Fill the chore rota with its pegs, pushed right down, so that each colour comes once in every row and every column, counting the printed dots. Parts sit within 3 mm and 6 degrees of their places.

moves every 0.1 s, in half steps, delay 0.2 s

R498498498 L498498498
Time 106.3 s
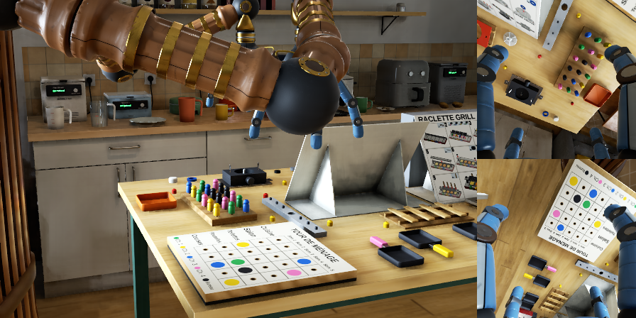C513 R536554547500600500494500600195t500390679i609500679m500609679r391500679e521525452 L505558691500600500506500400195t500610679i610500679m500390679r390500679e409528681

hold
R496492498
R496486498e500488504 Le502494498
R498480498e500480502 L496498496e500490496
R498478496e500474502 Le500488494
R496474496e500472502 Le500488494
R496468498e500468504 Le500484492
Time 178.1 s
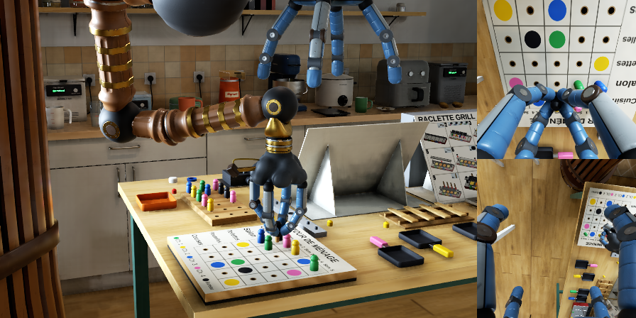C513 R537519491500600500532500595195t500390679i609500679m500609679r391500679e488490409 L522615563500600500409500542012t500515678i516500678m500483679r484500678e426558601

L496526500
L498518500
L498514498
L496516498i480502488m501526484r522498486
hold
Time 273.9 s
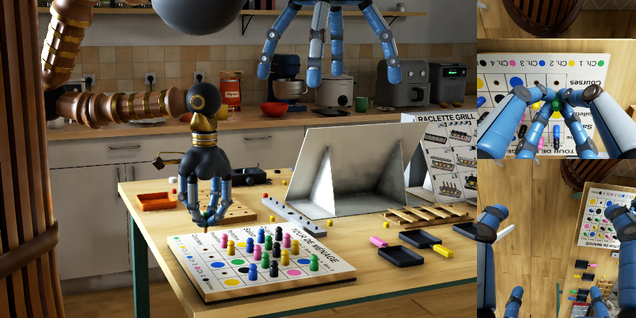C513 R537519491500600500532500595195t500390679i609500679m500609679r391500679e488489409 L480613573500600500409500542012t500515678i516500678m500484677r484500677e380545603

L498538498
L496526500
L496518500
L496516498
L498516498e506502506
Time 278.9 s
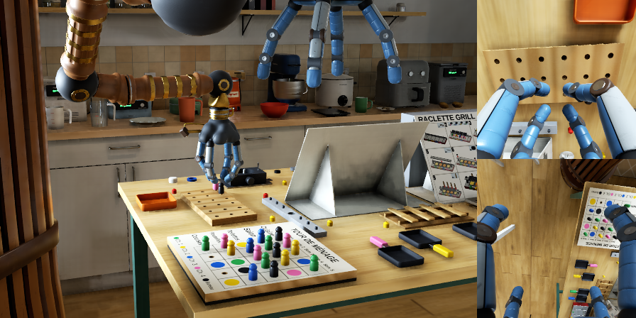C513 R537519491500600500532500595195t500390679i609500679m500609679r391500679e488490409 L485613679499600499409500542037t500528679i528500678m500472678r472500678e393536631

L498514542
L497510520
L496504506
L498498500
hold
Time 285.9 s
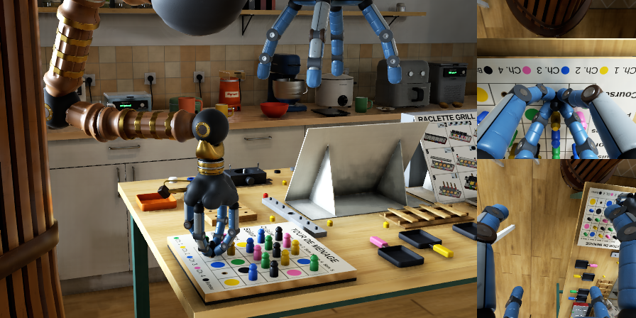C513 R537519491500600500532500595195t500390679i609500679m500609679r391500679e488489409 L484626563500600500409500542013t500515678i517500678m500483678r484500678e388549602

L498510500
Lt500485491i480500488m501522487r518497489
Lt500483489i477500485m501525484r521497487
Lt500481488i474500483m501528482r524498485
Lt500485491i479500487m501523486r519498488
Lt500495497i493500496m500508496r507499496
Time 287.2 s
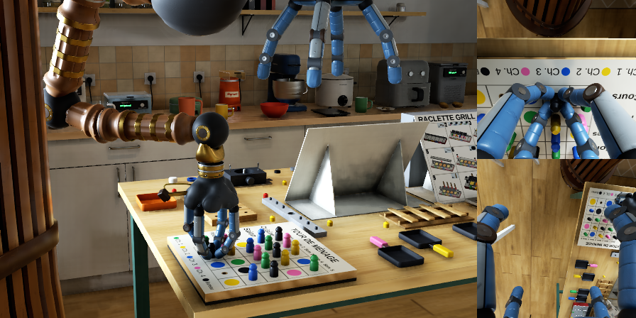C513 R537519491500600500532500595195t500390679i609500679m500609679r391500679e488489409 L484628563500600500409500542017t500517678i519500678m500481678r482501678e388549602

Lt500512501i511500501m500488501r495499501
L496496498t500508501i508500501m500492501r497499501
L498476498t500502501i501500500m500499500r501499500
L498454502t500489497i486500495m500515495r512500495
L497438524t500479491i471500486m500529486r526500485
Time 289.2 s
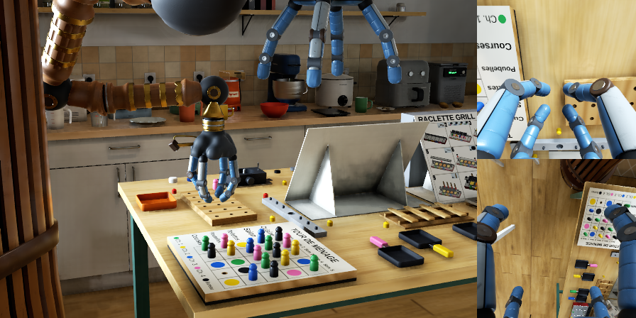C513 R537519491500600500532500595195t500390679i609500679m500609679r391500679e488489409 L483613630499600499409500542038t500529679i528500678m500471679r472500679e380540614

L494498604
L494498604
L495498604
L495498604
L496498602
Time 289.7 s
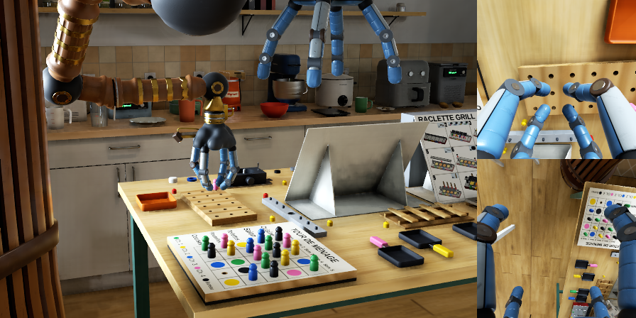C513 R537519491500600500532500595195t500390679i609500679m500609679r391500679e488490409 L482613659499600499409500542038t500529679i528500678m500471679r472500679e385537623

L494498602
L494500604
L494502602
L494506592
L495512578
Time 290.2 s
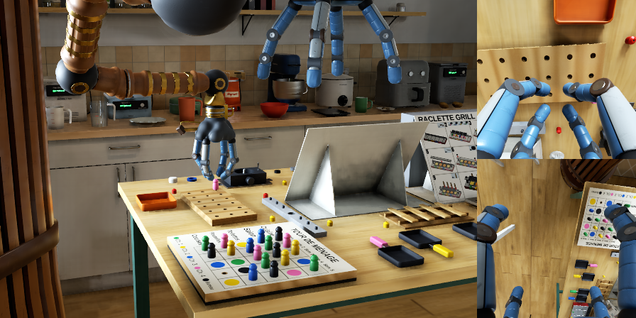C513 R537519491500600500532500595195t500390679i609500679m500609679r391500679e488490409 L482613688499600499409500542038t500529679i528500678m500471679r472500679e392531636

L496514554
L497514530
L497508512
hold
L496498498
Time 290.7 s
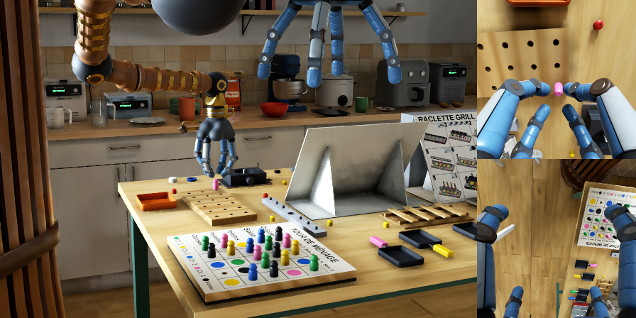C513 R537519491500600500532500595195t500390679i609500679m500609679r391500679e488490408 L481617706500600499409500542038t500529679i528500678m500471679r472500679e400526644

hold
L498502500
L498524500
L498546498
L496544496
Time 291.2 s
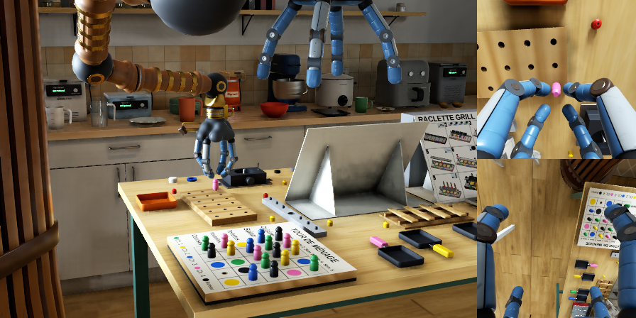C513 R537519491500600500532500595195t500390679i609500679m500609679r391500679e488490408 L481618707500600500409500542038t500529679i528500678m500471679r472500679e400526644

L496528498
L498512498
hold
hold
hold
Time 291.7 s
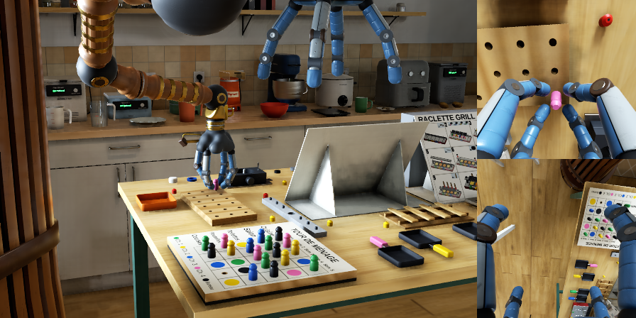C513 R537519491500600500532500595195t500390679i609500679m500609679r391500679e488490408 L481627707500600500409500542038t500529679i528500678m500471679r472500679e403529643

Lt500497500i498500501m500503500r503500500
Lt500491500i493500501m500509500r508500500
Lt500487500i488500500m500512500r512500500
Lt500496499i496500499m500504499r504500499
Lt500492496i486500494m500513494r513500494
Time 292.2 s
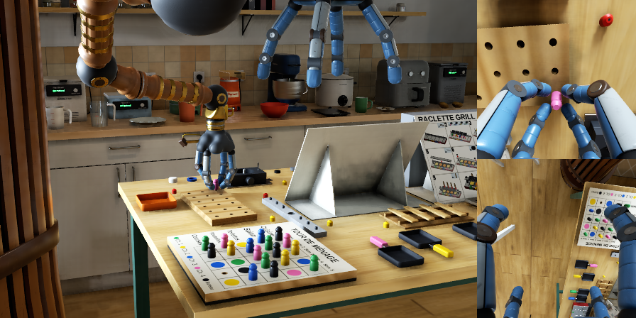C513 R537519491500600500532500595195t500390679i609500679m500609679r391500679e488490408 L481627707500600500409500542027t500522679i524500680m500476679r476500679e403529643

Lt500483490i475500485m500525485r524500485
Lt500475485i465500477m500535477r534500477
Lt500474483i463500473m500536474r536500474
L498494500m500536473
L498478500
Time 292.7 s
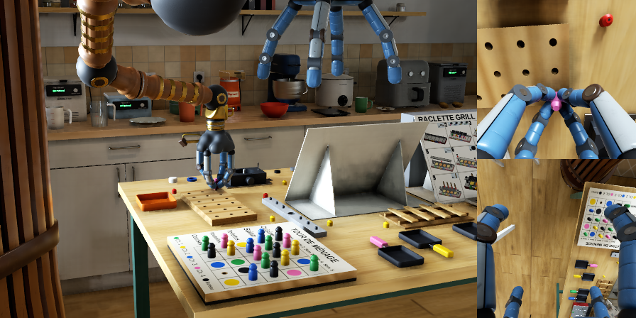C513 R537519491500600500532500595195t500390679i609500679m500609679r391500679e488490408 L481627707500600500409500542012t500515677i516500677m500484677r484500677e403529643

L496456498i464500473
L497430488
L499416472e474490499
L503438440
L504470408
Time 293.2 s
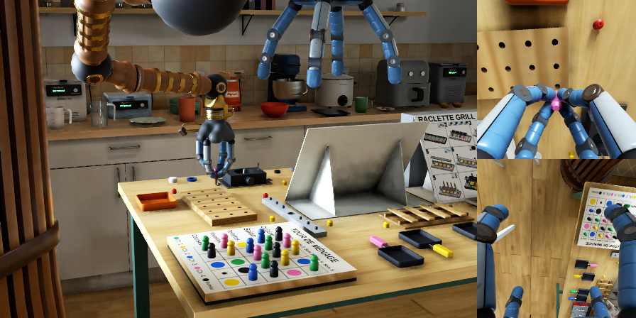C513 R537519491500600500532500595195t500390679i609500679m500609679r391500679e488490408 L481616705500600500409500542012t500515677i516500677m500484677r484500677e399526644

L505490392i465500474m500535474r535500475
L507498390
L507500390
L507500388
L505500390
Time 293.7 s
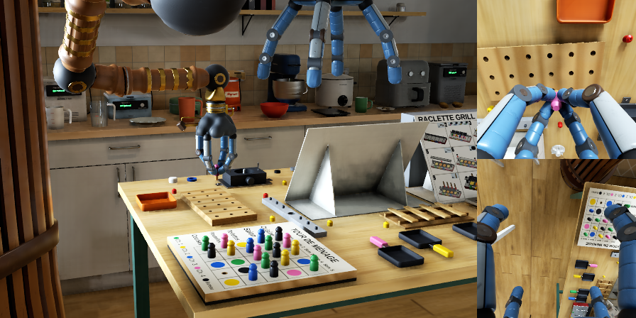C513 R537519491500600500532500595195t500390679i609500679m500609679r391500679e488490408 L483609680500600501409500542012t500515677i516500677m500484677r485500677e390531634

L505500390
L507500390
L507500388
L507500388t500476484i465500475m500534475r534500476
L505500390
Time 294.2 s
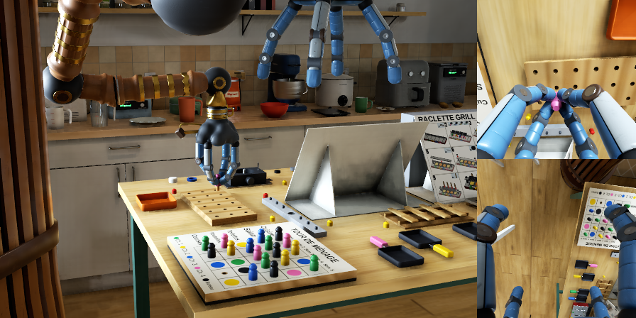C513 R537519491500600500532500595195t500390679i609500679m500609679r391500679e488489409 L485609651500600501409500542012t500515677i516500677m500484677r485500677e385537623

L505500392
L505498392
L507498390
L507498392
L505498392
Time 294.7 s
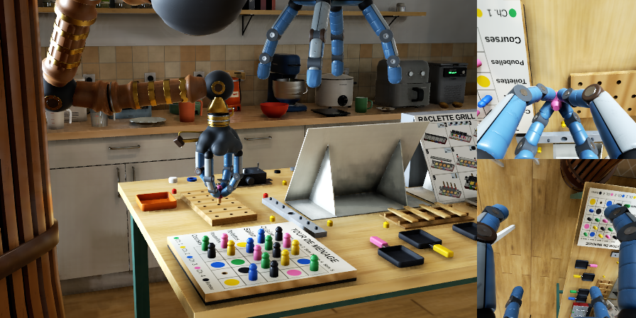C513 R537519491500600500532500595195t500390679i609500679m500609679r391500679e488489409 L487609621500600501409500542012t500515677i516500677m500484677r484500677e383541614

L505500392
L505500390
L505498390
L505498392
L507498392
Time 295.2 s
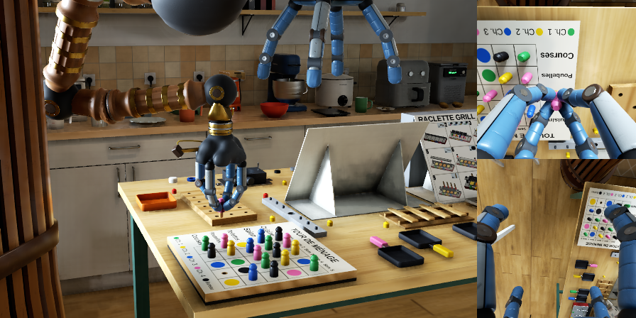C513 R537519491500600500532500595195t500390679i609500679m500609679r391500679e488489409 L489610592500600501409500542012t500515677i516500677m500484677r484500677e386545609

L505498392
L505498392
L505500392e547526474
L505500394e551526472
L504504402
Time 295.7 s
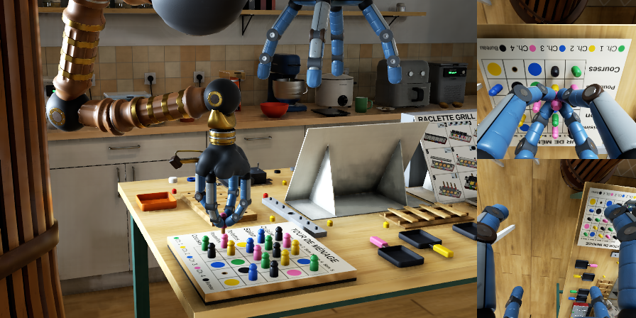C513 R537519491500600500532500595195t500390679i609500679m500609679r391500679e488489409 L491610563500600500409500542012t500515677i516500677m500484677r484500677e394552603

L504506416
L503508440
L500508462
L499506482
hold
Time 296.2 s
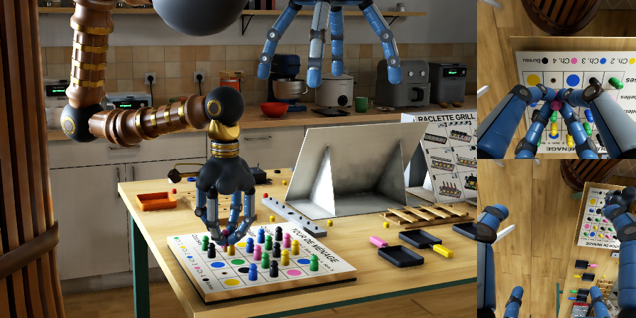C513 R537519491500600500532500595195t500390679i609500679m500609679r391500679e488489409 L493611541500600500409500542012t500515677i516500677m500484677r484500677e405557595

hold
hold
L496518500
L496538500i466501475m500533476
L496544502
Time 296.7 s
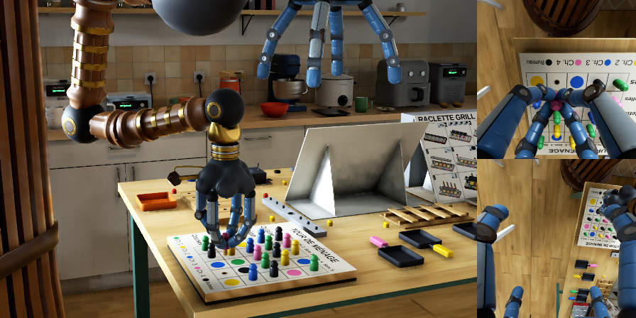C513 R537519491500600500532500595195t500390679i609500679m500609679r391500679e488489409 L493612540500600500409500542012t500515677i516500677m500484677r484500677e406558595

L496538500
L496528500
L496518500
L498516500
L498516500
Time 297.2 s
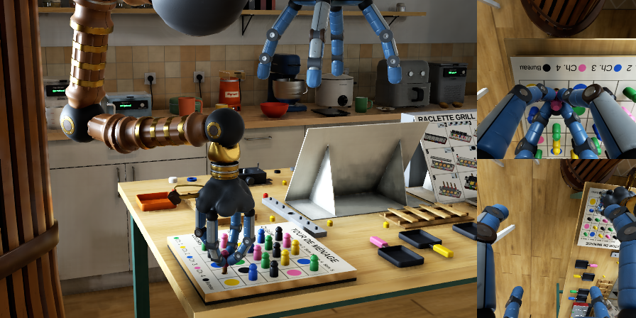C513 R537519491500600500532500595195t500390679i609500679m500609679r391500679e488489409 L493623540500600500409500542012t500515677i516500677m500484677r484500677e405557595

L498510498
hold
hold
hold
L498506500
L498512500
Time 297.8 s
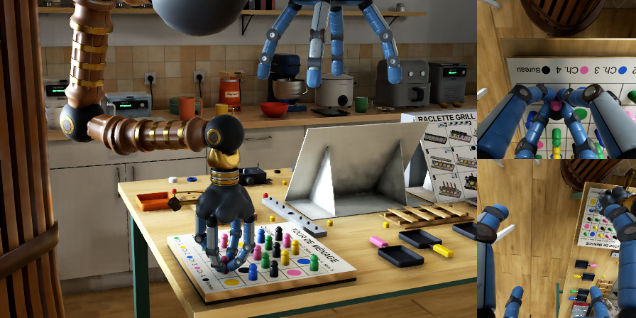C513 R537519491500600500532500595195t500390679i609500679m500609679r391500679e488489409 L493626540500600500409500542012t500515677i516500677m500484677r484500677e404557595

L498510500
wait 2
Lt500488493i481500489m500518490r518500489
Lt500501500i499500500m500501500r501500500
Li501500500m500499500r499500500
Lt500501500i501500500m500499500r499500500
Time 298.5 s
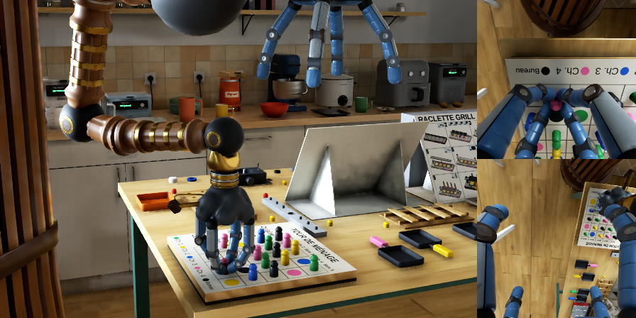C513 R537519491500600500532500595195t500390679i609500679m500609679r391500679e488489409 L493627540500600500409500542012t500516677i516500677m500484677r484500677e404557595

Lt500501499i501500499m500498499r499500499
Lt500502499i502500499m500498499r498500499
Lt500509500i509500500m500490500r490500500
Lt500510501i510499501m500491501r490500501
Lt500507501
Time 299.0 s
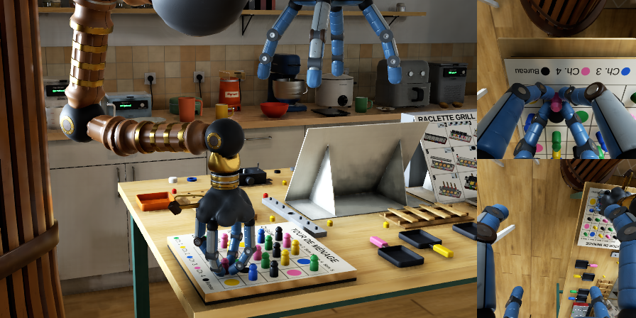C513 R537519491500600500532500595195t500390679i609500679m500609679r391500679e488489409 L493628540500600500409500542018t500519677i519501678m500481677r481500677e404557595

Li503500501m500497501r497500501
L496488498r499500501
L496468498
L498446500
L498426500
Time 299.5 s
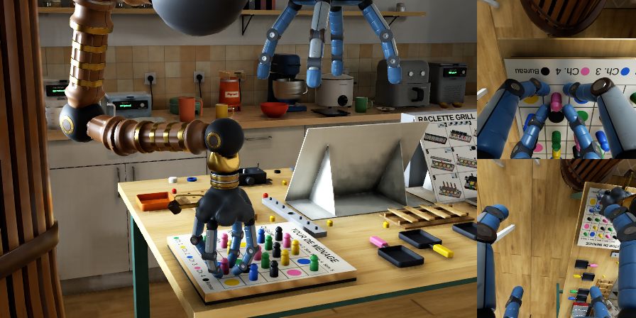C513 R537519491500600500532500595195t500390679i609500679m500609679r391500679e488489409 L493627540500600500409500542037t500528678i528500679m500472678r472500678e404557595

L494414498
L490410496e516506493
L486422495
L484444493
L484460493
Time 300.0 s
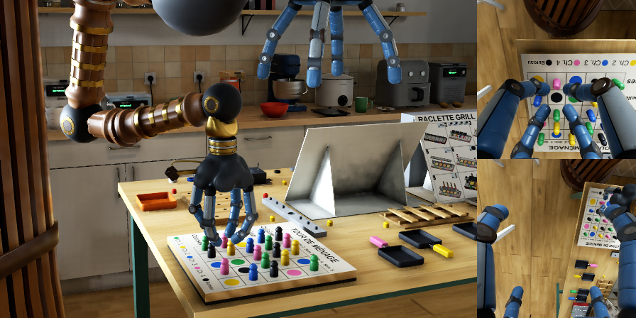C513 R537519491500600500532500595195t500390679i609500679m500609679r391500679e488489409 L492607539500600499409501542037t500528678i528500679m500472678r471500679e405557595

L486464493
L486464493e527502517
L486474495e542496544
L488486497e548492554
L492488498e550490552
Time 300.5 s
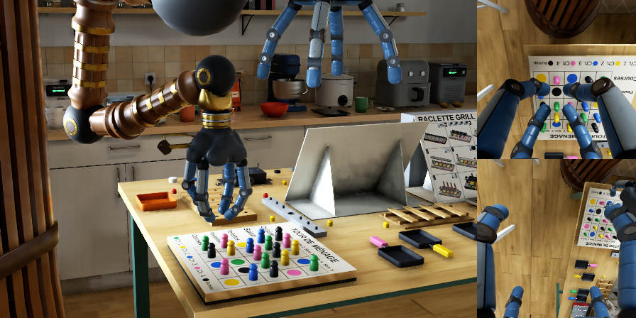C513 R537519491500600500532500595195t500390679i609500679m500609679r391500679e488489409 L488595538500600500409500542037t500528678i528500679m500472678r472500679e408558596

L492488498e544490542
L490488496e537492532
L490488496e531494525
Le521496515
L496496498
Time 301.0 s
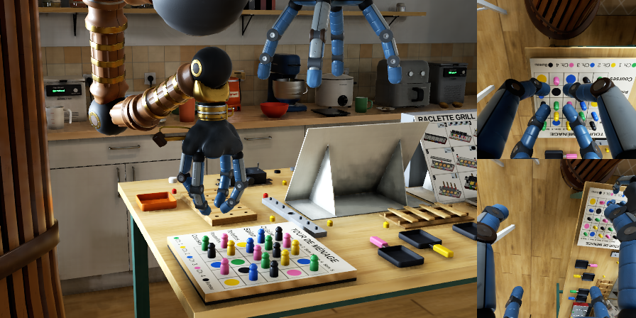C513 R537519491500600500532500595195t500390679i609500679m500609679r391500679e488489409 L486591537500600500409500542037t500528678i528500679m500472678r472500679e419555609

hold
hold
hold
hold
hold
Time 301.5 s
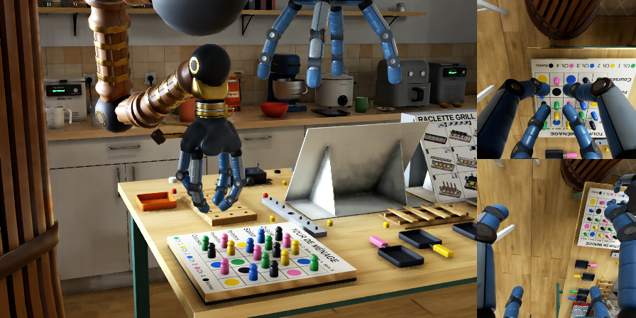C513 R537519491500600500532500595195t500390679i609500679m500609679r391500679e488489409 L486590537500600500409500542037t500528678i528500679m500472678r472500679e422554612

hold
hold
hold
hold
hold
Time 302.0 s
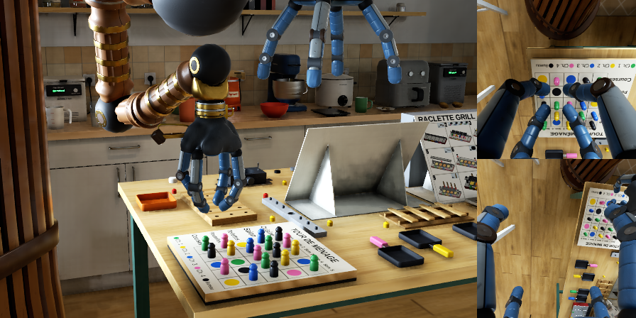C513 R537519491500600500532500595195t500390679i609500679m500609679r391500679e488489409 L486590537500600500409500542037t500528678i528500679m500472678r472500679e422554612

done
